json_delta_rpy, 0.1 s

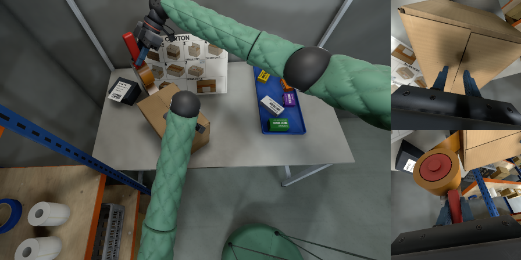R 1017 81 332, -11 74 -67, -99 -8 7, 22. L 786 53 208, 43 2 -90, -6 100 0, 36. Base. Camera 414 157 845, 40 -19 -90, -52 -85 -6

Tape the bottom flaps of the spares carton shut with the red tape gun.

{"right": {"grip": 0.00}, "left": {"position": {"x": 0.0, "y": -0.4, "z": 0.1}}}
